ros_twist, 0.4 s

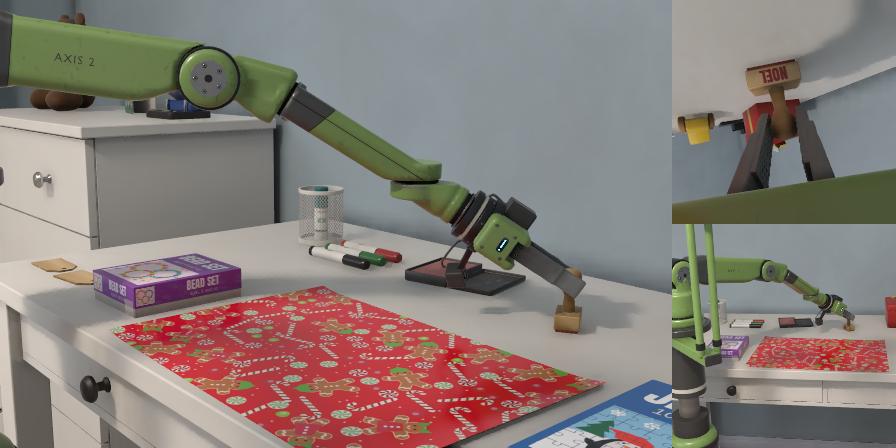R 763 78 51, 84 -7 -53, 9 100 0, 26. Camera 549 -886 306, -8 98 -19, 100 8 0

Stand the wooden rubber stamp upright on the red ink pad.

twist: {linear: {x: -0.030, y: 0.073, z: 0.102}, angular: {x: 0.02, y: 0.03, z: 0.00}}
gripper: {position: 0.000}
